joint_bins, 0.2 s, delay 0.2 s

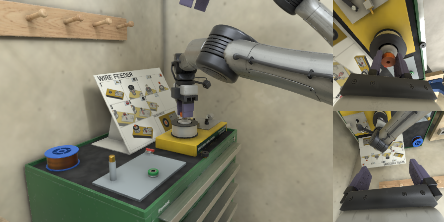R joints 135 20 -99 72 -68 97 -129, 553 -99 484, 34 -1 -94, 0 100 -1, 94. L joints 103 -16 -115 43 120 -81 106, 599 -140 130, -1 0 -100, -79 61 0, 31. Torso joints 373. Base. Camera 208 663 351, 49 -84 -23, -86 -50 -1

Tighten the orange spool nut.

128 128 128 128 128 128 128 255 124 128 136 125 121 124 39 62 128 128 128 128
